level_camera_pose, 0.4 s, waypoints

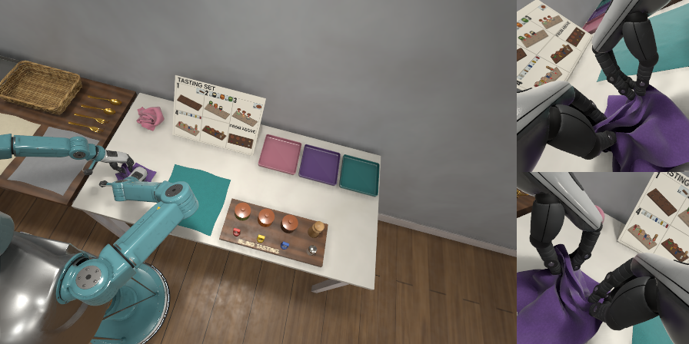R -411 1167 528, -22 97 9, 37 0 93, 0, tips 17 43 123, 25 54 125, 5 52 124. L -476 1168 578, 6 99 -13, -90 0 -44, 0, tips 17 -43 122, 19 -59 125, 4 -55 124. Base. Camera 2051, 9 89 46, 100 -10 0
R397792382478597509537500593000t500500500i500500500m500500500 L381792394506599487410500456000t500500500i500500500m500500500 B500500500

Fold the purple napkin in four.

R397787382t502523489i495484493m500493497 L381787394506599487410500456000t502480491i501519492m501506497
